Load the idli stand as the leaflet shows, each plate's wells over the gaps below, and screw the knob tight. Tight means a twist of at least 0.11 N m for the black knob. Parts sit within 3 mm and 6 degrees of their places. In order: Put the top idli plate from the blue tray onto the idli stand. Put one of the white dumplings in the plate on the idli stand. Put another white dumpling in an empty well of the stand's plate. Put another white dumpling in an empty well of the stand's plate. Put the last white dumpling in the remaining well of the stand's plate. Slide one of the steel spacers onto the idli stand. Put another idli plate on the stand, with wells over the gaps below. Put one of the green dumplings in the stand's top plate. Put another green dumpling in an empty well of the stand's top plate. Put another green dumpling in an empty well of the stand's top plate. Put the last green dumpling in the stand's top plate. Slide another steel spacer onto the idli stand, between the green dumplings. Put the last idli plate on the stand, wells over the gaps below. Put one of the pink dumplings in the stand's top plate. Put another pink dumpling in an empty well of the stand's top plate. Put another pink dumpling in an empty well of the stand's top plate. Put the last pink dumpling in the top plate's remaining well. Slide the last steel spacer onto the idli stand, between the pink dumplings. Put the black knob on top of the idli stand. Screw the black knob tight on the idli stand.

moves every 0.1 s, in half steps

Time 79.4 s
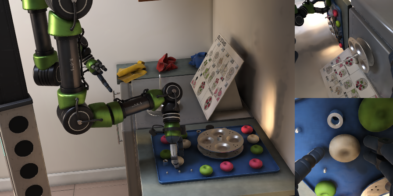C525 R511708560511599499514500599055t500463646i512535647m488536646e430649542 L437682691558535426509587548126t500575645i512426647m488426647e386650639

Rt500505500i500495500m500495500
hold
Rt500505500i500495500
Rt500505500i500495500m500495500
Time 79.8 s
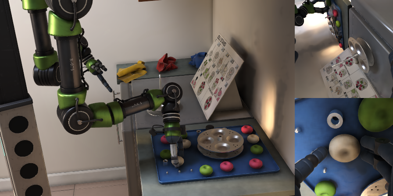C525 R511708560511599499514500599046t500468646i512531647m488531647e430649542 L437682691558535426509587548126t500575645i512426647m488426647e386650639

Rt500505500i500495500m500495500
Rt500505500i500495500m500495500
Rt500505500i500495500m500495500
Rt500501500i500499500m500495500
Rt500502500i500499500m500499500
Rt500505498i500496499m500498499
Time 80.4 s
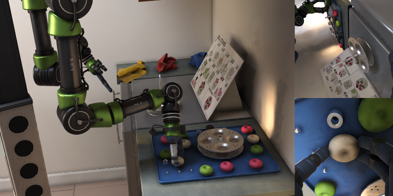C525 R511708560511599499514500599038t500472646i512528647m488526647e430649542 L437682691558535426509587548126t500575645i512426647m488426647e386650639

Rt500505499i500497499
Ri500496499
Rm500497499
hold
